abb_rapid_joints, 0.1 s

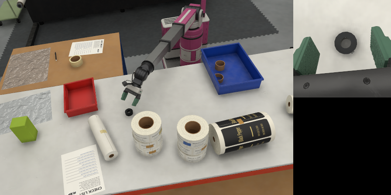R joints 31 99 284 285 -15 -49 -162, 978 -669 597, 55 -56 -62, -71 -71 1, 80. Camera 2072 -584 1772, -68 2 -73, 13 99 -10
MoveAbsJ [31.1,98.9,283.7,285.0,-14.9,-49.0,-161.7], vmax, fine, tool0;
g_MoveTo 79.7;

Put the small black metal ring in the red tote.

MoveAbsJ [31.2,98.6,284.7,286.0,-14.9,-48.8,-161.7], vmax, fine, tool0;
